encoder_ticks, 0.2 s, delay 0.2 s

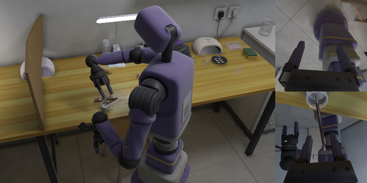R joints 73 15 -75 56 97 -105 58, 355 -53 117, -57 17 -81, -28 -96 0, 38. L joints 1 23 -21 116 20 -102 28, 254 151 -4, 0 0 -100, 0 -100 0, 68. Torso joints 337. Camera -242 783 995, 35 -68 -64, -88 -48 3
2878,2224,1193,2685,3156,854,2706,38,2062,2308,1815,3364,2276,885,2367,68,337

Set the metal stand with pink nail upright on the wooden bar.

2944,2204,1218,2627,3173,784,2693,38,2061,2309,1815,3365,2276,885,2367,68,337
